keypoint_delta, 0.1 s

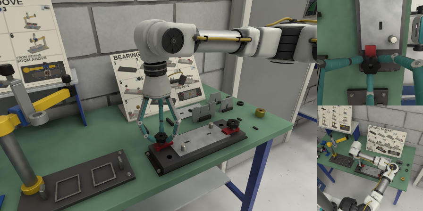R -12 336 442, 1 100 -1, -9 -1 -100, 35, tips 0 -23 198, 21 13 199, -21 12 199. Base. Camera 1225, -3 46 89, 100 6 0

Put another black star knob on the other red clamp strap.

R500500500499500485501500517t500523492i467482485m533484486 B500500500
